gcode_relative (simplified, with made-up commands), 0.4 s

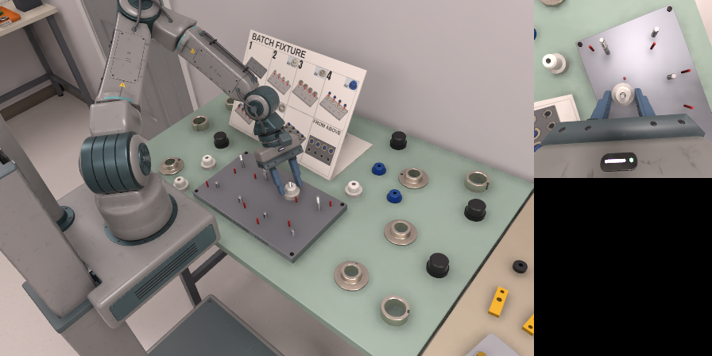R 396 -135 49, -11 -39 -91, -96 26 0, 42. Base. Camera -169 -729 850, 47 56 -68, 68 -72 -12

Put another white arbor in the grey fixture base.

G91 G1 X13.0 Y-10.5 Z54.8 A2.3 B-0.5 C5.8 S41.6
